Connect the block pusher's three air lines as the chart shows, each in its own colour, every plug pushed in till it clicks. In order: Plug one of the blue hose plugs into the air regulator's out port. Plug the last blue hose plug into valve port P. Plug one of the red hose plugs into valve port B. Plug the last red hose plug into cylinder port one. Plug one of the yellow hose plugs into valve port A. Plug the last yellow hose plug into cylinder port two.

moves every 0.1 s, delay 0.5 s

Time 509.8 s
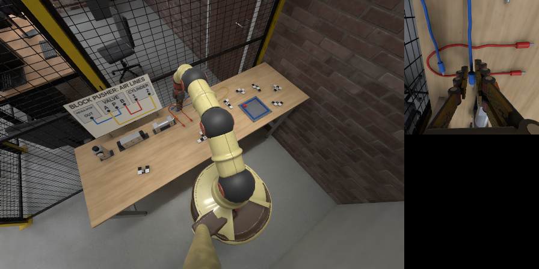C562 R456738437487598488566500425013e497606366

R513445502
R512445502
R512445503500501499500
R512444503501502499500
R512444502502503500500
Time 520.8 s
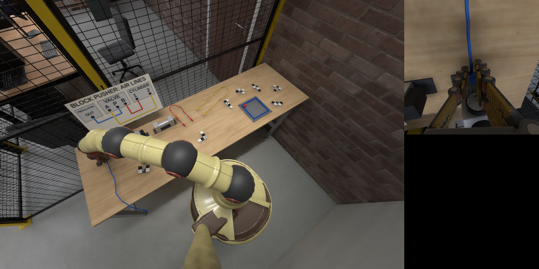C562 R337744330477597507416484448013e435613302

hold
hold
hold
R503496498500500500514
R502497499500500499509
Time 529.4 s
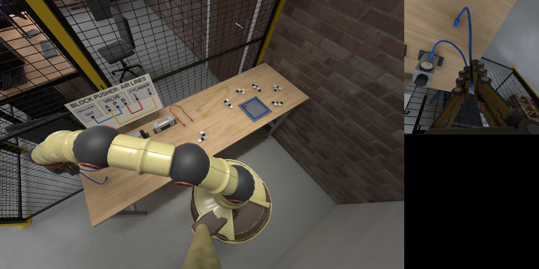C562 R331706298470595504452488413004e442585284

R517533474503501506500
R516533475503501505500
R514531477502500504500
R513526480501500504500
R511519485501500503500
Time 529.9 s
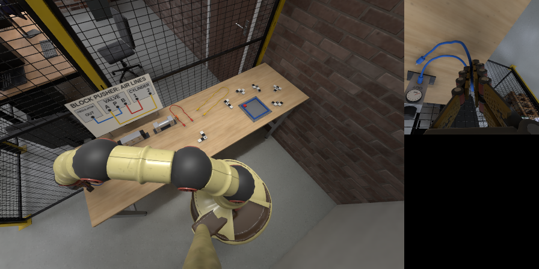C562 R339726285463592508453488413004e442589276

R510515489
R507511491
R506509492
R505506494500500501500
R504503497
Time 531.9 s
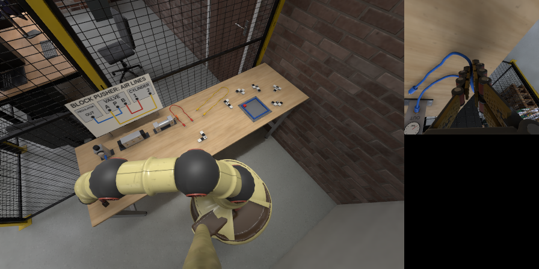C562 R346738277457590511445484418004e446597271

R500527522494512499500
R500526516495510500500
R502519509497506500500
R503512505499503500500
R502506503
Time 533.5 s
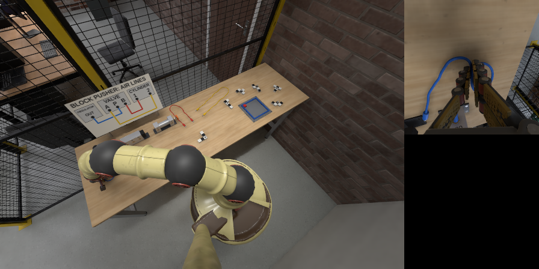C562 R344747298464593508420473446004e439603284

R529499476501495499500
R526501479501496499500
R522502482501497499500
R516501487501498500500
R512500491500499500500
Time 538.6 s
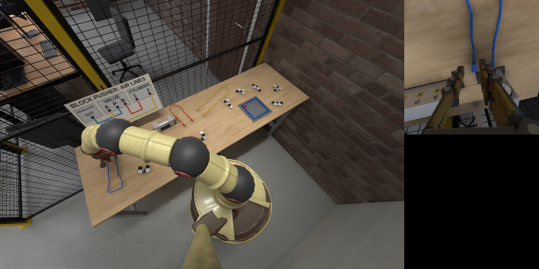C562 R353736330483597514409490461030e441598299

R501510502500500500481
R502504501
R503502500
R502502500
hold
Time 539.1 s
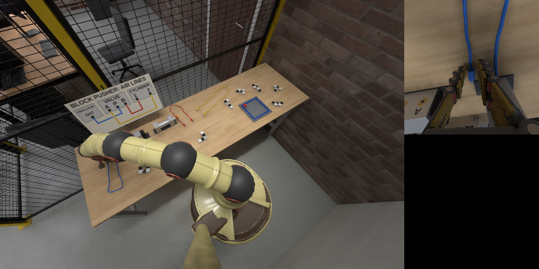C562 R348751333494599516407501462025e435619300

hold
R503501500501500500500
R504496499
R506489497
R506477494
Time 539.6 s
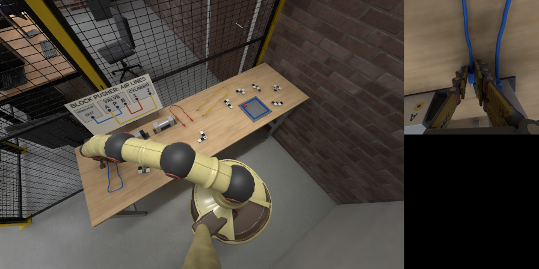C562 R347752334493599516407500462014e434620300

R506469492
R505473492
R504483495
R502490498
R502494500
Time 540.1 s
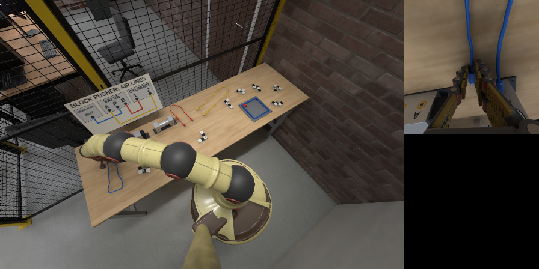C562 R349748333493598517407500462013e436615299

R502496500
hold
hold
hold
R508496498500500501500
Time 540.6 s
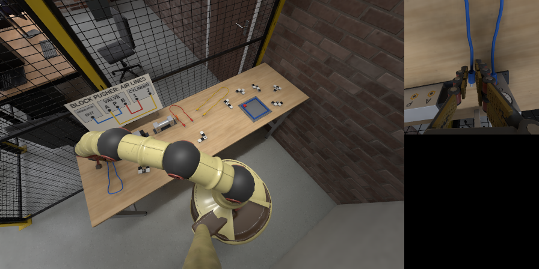C562 R350740331493598517407500462013e436608298

R516494497499499504500
R525492497498498509500
R534491499498496513500
R544492504498495511500
R551494510499494507500
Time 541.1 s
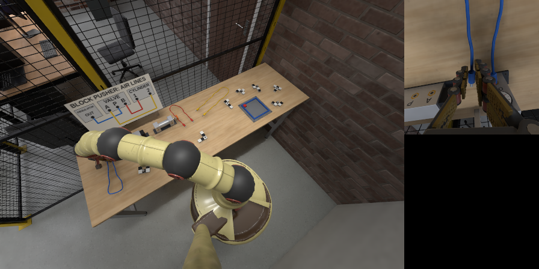C562 R351740330493598517407500462013e437606297

R553497514500494502500
R552500516500495497500
R546505519498495494500
R538509522497495494500
R517512527497497496500
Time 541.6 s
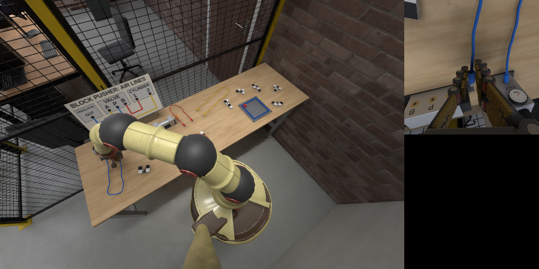C562 R369737332474596513412482455013e450588301

R496510529
R489507523500499500500
R492503514
R497500506
R500498503
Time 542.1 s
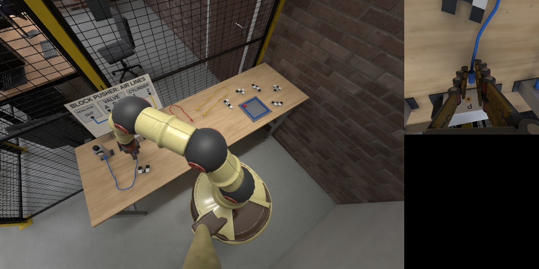C562 R389741343479597507416485448013e457585311

hold
hold
hold
R496496507
R493495512
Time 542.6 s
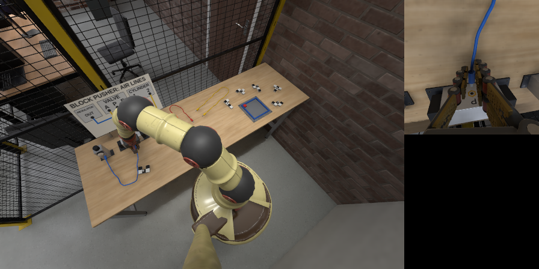C562 R386743350479597507416486448013e456590315

R495496511500500499500
R498499506
R499499503
R499499502
R499499503
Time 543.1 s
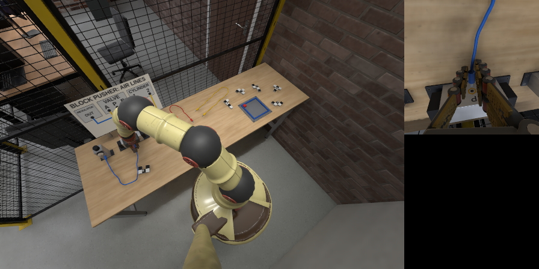C562 R384743353479597507416485448013e455591317

R499498504
R499498503500500501500
R500498503
hold
hold
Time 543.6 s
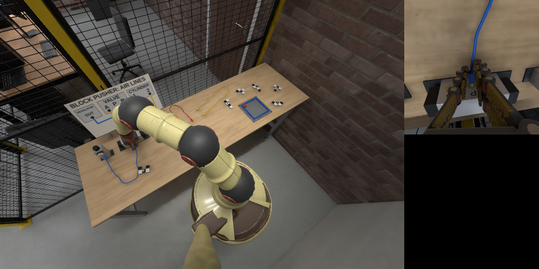C562 R382743355480598507416486448013e454593318

R499497504
R497496507
R495496509
R494496511
R494497510
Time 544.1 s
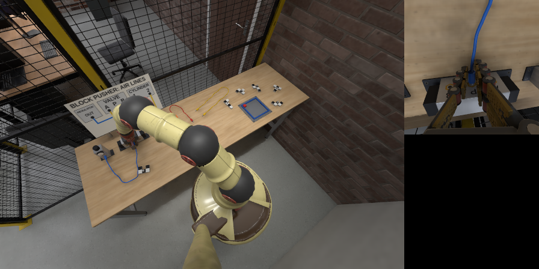C562 R382743356479598507416486448013e454593318

hold
R498497504
R500497501
R501497499
R501497498
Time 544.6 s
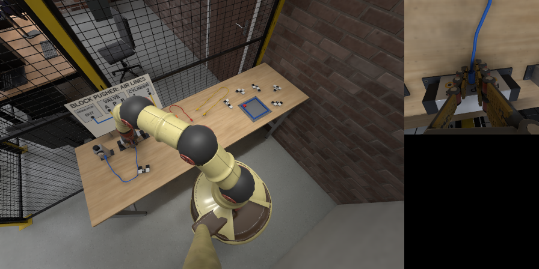C562 R380743359480598506416486448013e453595321

hold
hold
R501498500500500500514
R501498501500500500509
R500498502
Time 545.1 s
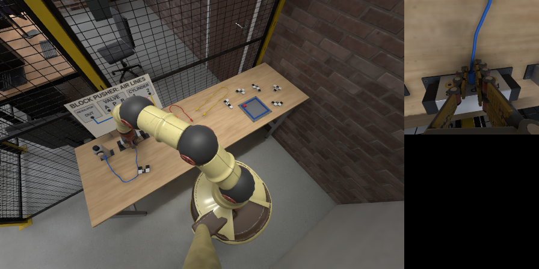C562 R381743357479598507416486448013e454594319

hold
hold
R501497500
R504492496
R506484494
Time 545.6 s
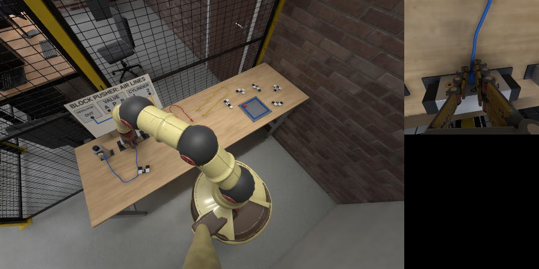C562 R381743358480598507416486448013e454594319

R509474491
R513468490500502501500
R522468495500508501500
R530474502499514502507
R530485508498517502500
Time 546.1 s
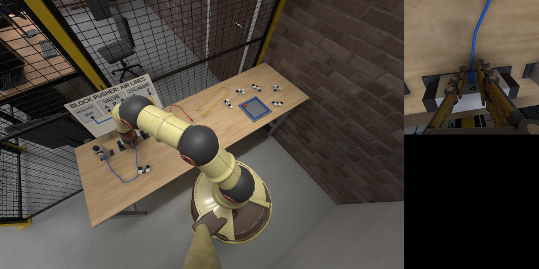C562 R382740357479598507416486448022e455591318

R526493512498518502500
R524498512498518502500
R523499511498518503500
R524499511498518503500
R523498511499518502500
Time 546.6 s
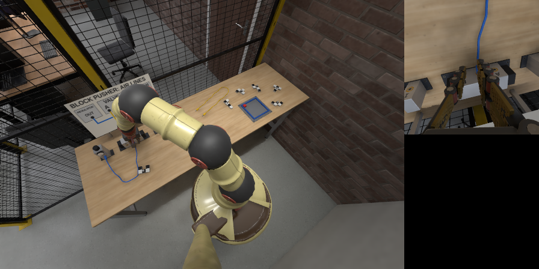C562 R393727356477597510408483464023e464577315

R524498511498518502500
R523498512498518502500
R524499512498518502500
R524499511497518502500
R524499511497518501500
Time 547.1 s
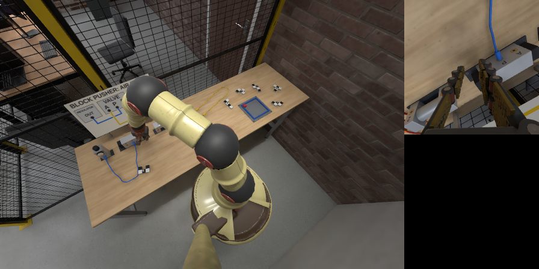C562 R405727362477596515403477497029e470573318

R523498512497518501500
R523498512496518501500
R524499512496518501500
R524499511497518501500
R524499511497518501500
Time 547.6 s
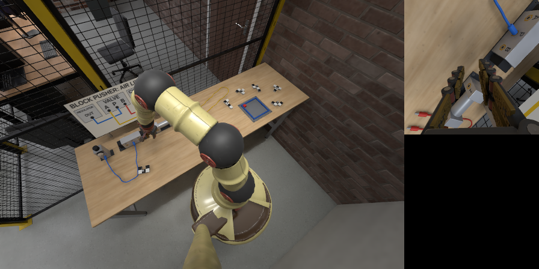C562 R417727369479596517409474531029e475571321

R523498511497518501500
R523498511497518501500
R524499512497518502500
R524499511497518502500
R524499511497518501500
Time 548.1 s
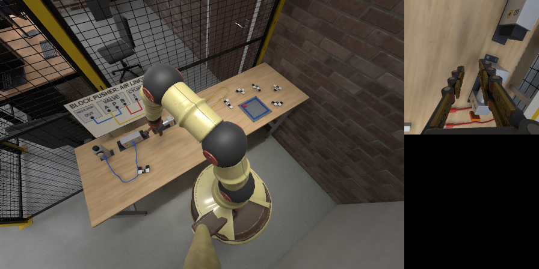C562 R429728375483597517425476562029e480570325

R523499511497518501500
R524499511498518501500
R524499511498518502500
R524498511498518502500
R524498512498519502500
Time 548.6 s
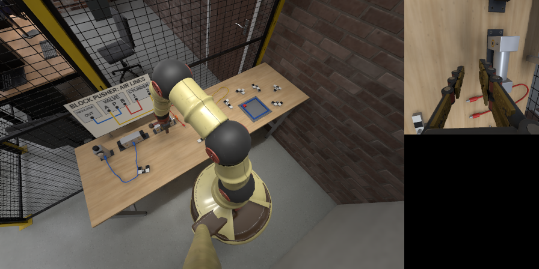C562 R441728381486598517452478585029e486570329

R523499512498519501500
R523499512498518501500
R522499512497518501500
R522499513497518501500
R522500514497518501500
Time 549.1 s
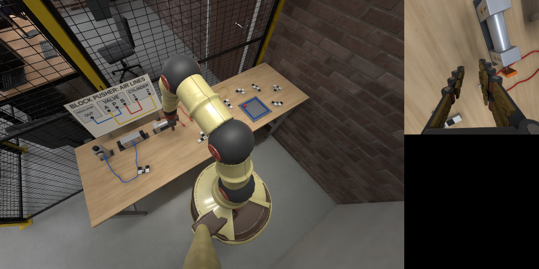C562 R453728387488598517485482597029e492569333

R521501514497518500500
R519502515497518500500
R518502517497518499500
R517503518497518499500
R515503519497518499500
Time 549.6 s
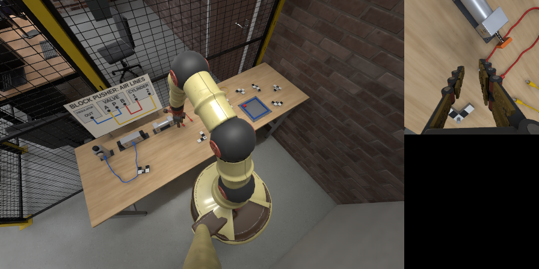C562 R464728395492599515519487597029e497570337

R514504519497518498500
R513504521497518498500
R511506525497516498500
R510508527498513498500
R508507523499508498500
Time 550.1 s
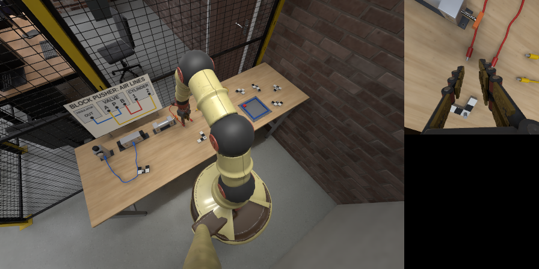C562 R473731404497599510551493586029e500574344

R505504515500503499500
R502500508500501500500
R501499503
hold
hold
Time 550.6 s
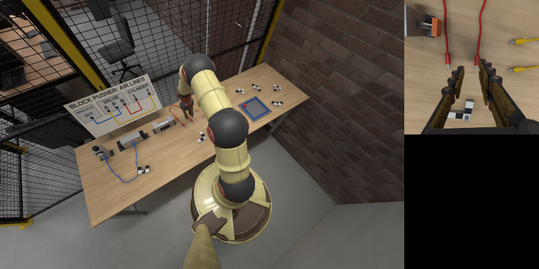C562 R479735417503600504571495570029e502583353

hold
hold
hold
R499498498
hold
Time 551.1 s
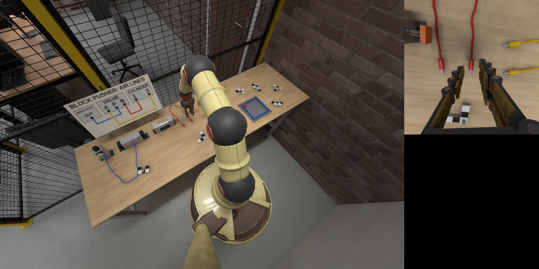C562 R479736420503600504572495569029e502585354

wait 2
R500503501499501499500
R499509503497502498500
R498518505492505496500
R498523506490507495500
R500526503491506496500
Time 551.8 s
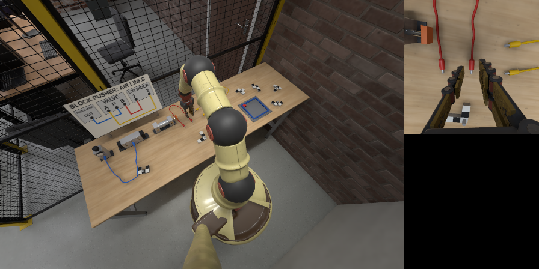C562 R479736419503600504572495569029e502585354

R502524499494504497500
R503517496497502498500
R502510496499501500477
R501504498
R500502498501500500500
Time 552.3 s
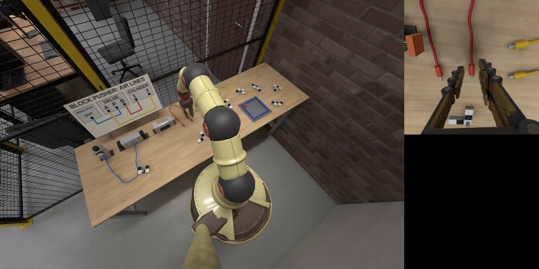C562 R478746422510599490578499563029e499600362

R500503498
hold
hold
hold
R499495497
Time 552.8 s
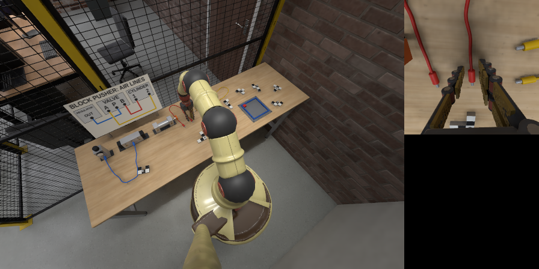C562 R479752422511599487579499561026e498606364

R499488497
R500476499
R501469498
R501472498
R501481498
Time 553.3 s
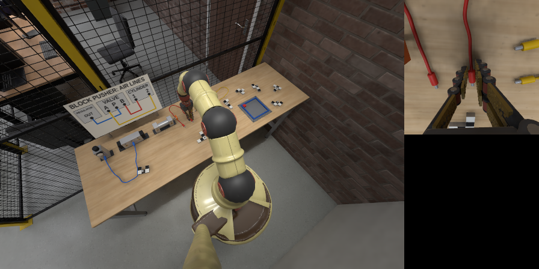C562 R478752421511599487579499561014e497606364

R500491499
R499495500
R500497500
hold
hold
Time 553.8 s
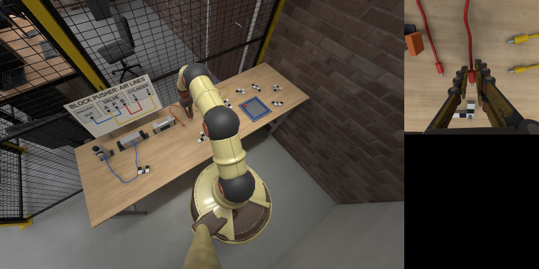C562 R479740421511599487579499562013e499596361

hold
R503491498
R507483498
R513470498
R519459497
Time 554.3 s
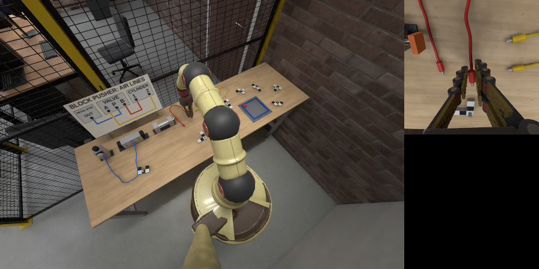C562 R479739421511599487579499562013e499596361

R522451498500499501500
R524449497501497501500
R523450498503492502500
R521452498504487504500
R519457498505484504500
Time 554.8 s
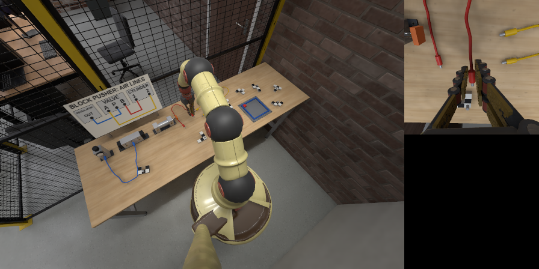C562 R484728421511599488579499562013e503586357

R516462499506483504500
R515466499506482503500
R514467498507482502500
R514466497507483502500
R513465496507483501500
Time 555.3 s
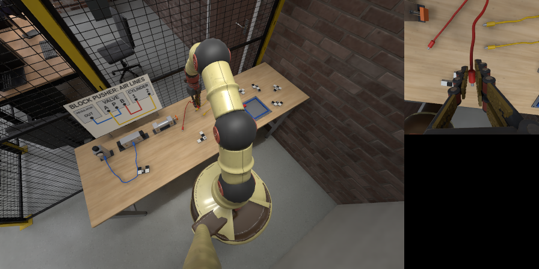C562 R495703421506600496567499574013e513565346

R512465495506482500500
R511465494506482500500
R509464493506482499500
R507464490505482498500
R502465485504482498500
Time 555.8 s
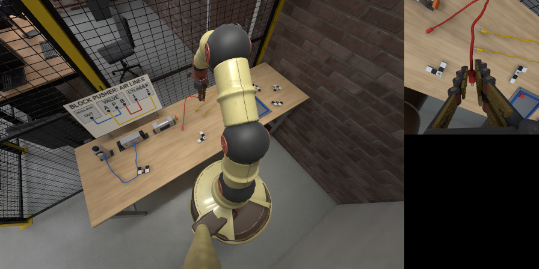C562 R503685420500599510539491592013e521551332

R497467481503482498500
R490471477501482497500
R483478473500481497500
R476487472500481498500
R473493472500481498500
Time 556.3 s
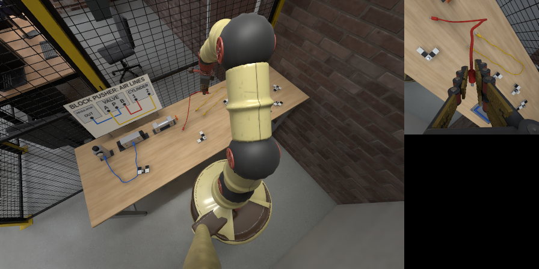C562 R507667416496598520505480598013e526540316

R472498473500481498500
R472502473500481499500
R471505474500481499500
R471507475501481499500
R471509477501481499500
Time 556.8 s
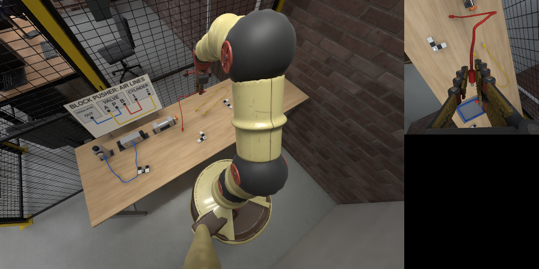C562 R497657403494598521470478593013e526534303

R471510478501481499500
R471512479501481499500
R471513479501481499500
R471515481502481499500
R472516482502481500500
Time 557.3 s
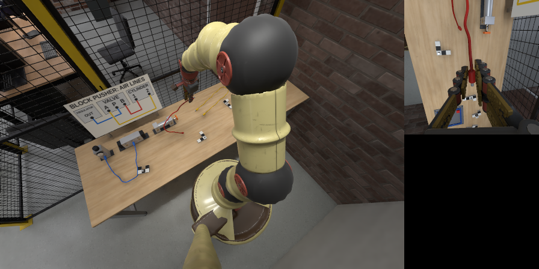C562 R482661390490598520438478576013e523534297

R472518484502481500500
R472520485502481499500
R472521487501481499500
R473522489501482499500
R474524490501482499500
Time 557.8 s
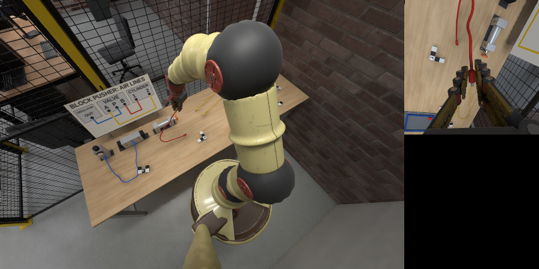C562 R466669380486597519415479548013e518535297

R475525490500481499500
R475525491500481499500
R476525492501481499500
R476526492501481499500
R477526491501481499500
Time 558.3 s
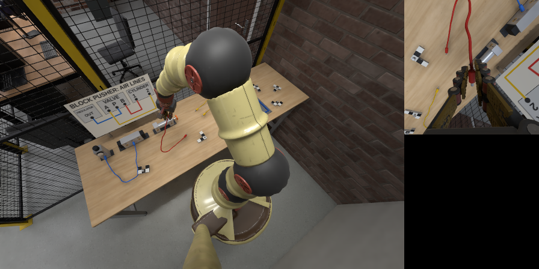C562 R450682373484597516403481515013e509541303

R476526490501481500500
R476527490502481500500
R474531487502482500500
R471534484502483500500
R470536480502488500500
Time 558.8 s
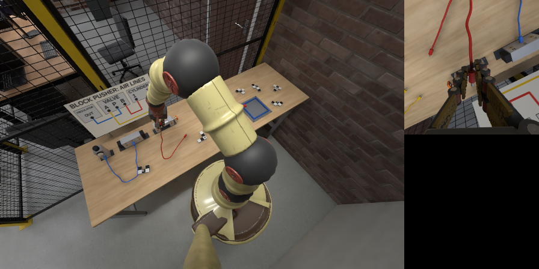C562 R436696368483598511403485479013e497549311

R470537478501493501500
R471537475
R472537474
R471537476
R470536483
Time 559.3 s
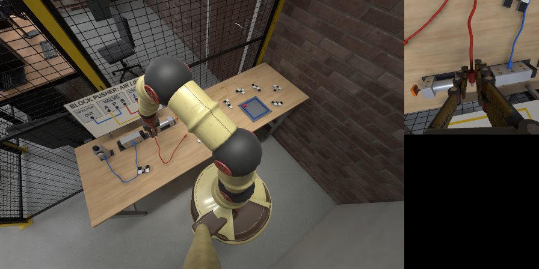C562 R421714360481598508414488450013e482562315

R471531500
R475523515
R482513520
R490506517
R496501510
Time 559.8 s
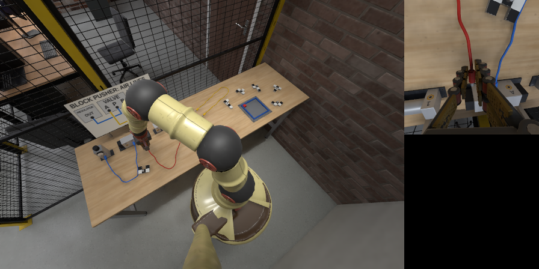C562 R405735349481598508416488447013e465578314

R499500505
hold
hold
hold
hold
